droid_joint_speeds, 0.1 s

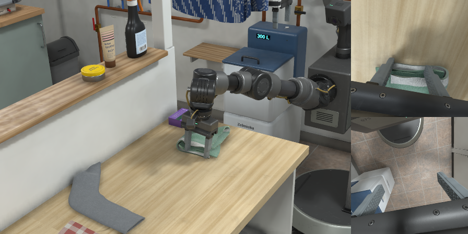R joints 159 -6 -121 67 66 107 -57, 312 49 207, 0 0 -100, 0 100 0, 110. L joints 153 57 122 21 -46 95 -30, 214 886 19, 8 7 -99, 100 -3 8, 62. Torso joints 368. Camera -604 2133 879, 52 -73 -44, -82 -57 -4

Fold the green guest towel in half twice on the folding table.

[0.00, 0.00, 0.00, 0.00, 0.00, 0.00, 0.00, 0.00, -0.04, -0.05, 0.07, 0.05, -0.14, -0.10, -0.06, 0.39, 0.000]
